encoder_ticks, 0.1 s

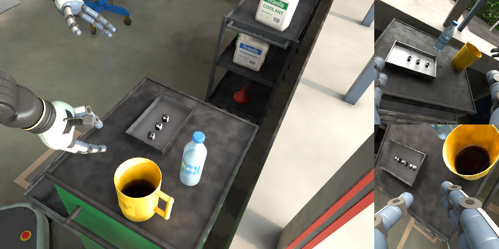R joints 9 116 93 17 -88 103, 623 -193 1199, 49 21 -84, -23 -90 -36, 37, tips 0 -40 149, 12 14 156, -12 14 156. L joints 24 105 132 67 -87 44, 662 201 1226, 51 -77 -37, -64 -63 43, 126, tips 0 75 145, 12 -74 147, -12 -74 147. Torso joints 668. Camera 654 -607 1720, 27 60 -75, 95 -29 10
2155,3373,93,2241,1041,3224,37,0,-40,149,12,14,156,-12,14,156,2325,3237,132,2808,1059,2554,126,0,75,145,12,-74,147,-12,-74,147,668

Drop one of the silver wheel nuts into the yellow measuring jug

2125,3340,100,2231,1084,3127,30,0,-32,146,12,14,156,-12,14,156,2325,3237,132,2808,1059,2554,126,0,75,145,12,-74,147,-12,-74,147,668
